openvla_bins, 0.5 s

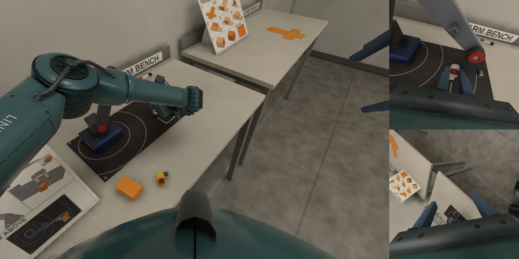R 299 -84 314, -2 13 99, 11 99 -13, 85. L -146 -93 673, -66 -3 75, 62 -58 53, 20. Base. Head 0 48. Camera 520, 0 -67 -74

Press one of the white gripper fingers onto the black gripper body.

128 128 128 128 128 128 196 121 124 132 128 128 127 1 128 128 128 128 128
